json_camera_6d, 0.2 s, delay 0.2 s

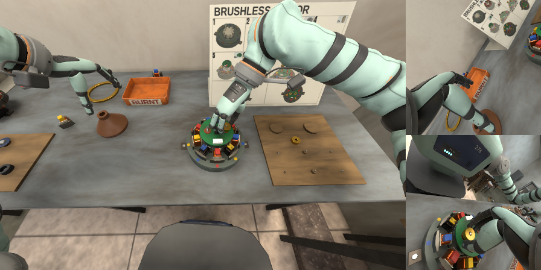R 61 -23 354, 3 54 84, -81 50 -30, 25, tips 11 20 104, 20 57 105, 5 57 105. L -244 -95 337, 2 55 84, -31 80 -52, 81, tips 13 10 103, 18 -89 104, 3 -90 105. Base. Head 3 41. Camera 1231, -1 -54 -84
{"right": {"position": [0.061, -0.023, 0.354], "rotation": [0.585, 0.671, -0.455, -0.810, 0.505, -0.298], "gripper": 0.025, "thumb": [0.011, 0.020, 0.104], "index": [0.020, 0.057, 0.105], "middle": [0.005, 0.057, 0.105]}, "left": {"position": [-0.244, -0.095, 0.337], "rotation": [0.950, 0.251, -0.183, -0.311, 0.799, -0.515], "gripper": 0.081, "thumb": [0.013, 0.010, 0.103], "index": [0.018, -0.089, 0.104], "middle": [0.003, -0.090, 0.105]}, "base": [0.000, 0.000, 0.000], "head": [0.059, 0.721]}

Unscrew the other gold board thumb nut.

{"right": {"position": [0.062, -0.023, 0.353], "rotation": [-0.190, 0.821, -0.538, -0.982, -0.149, 0.120], "gripper": 0.031, "thumb": [0.013, 0.018, 0.104], "index": [0.020, 0.060, 0.105], "middle": [0.006, 0.061, 0.105]}, "left": {"position": [-0.243, -0.094, 0.336], "rotation": [0.951, 0.252, -0.181, -0.310, 0.799, -0.515], "gripper": 0.081, "thumb": [0.013, 0.010, 0.103], "index": [0.018, -0.089, 0.104], "middle": [0.003, -0.090, 0.105]}, "base": [0.000, 0.000, 0.000], "head": [0.059, 0.722]}
